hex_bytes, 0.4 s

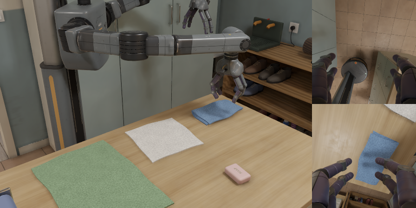R 313 648 1319, 0 100 0, -85 0 53, 62, tips 22 -41 176, 22 40 176, -22 40 176, -22 -40 176. L 241 501 1927, 0 100 0, 66 0 -75, 151, tips 22 88 176, 22 -88 176, -22 -88 176, -22 88 176. Camera 759, 0 46 89, 100 1 0

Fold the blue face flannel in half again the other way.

7D196C6E38078144B424E8006C78058009378078009378068006C9806800800800800800800000800800800800800800800800800800800800
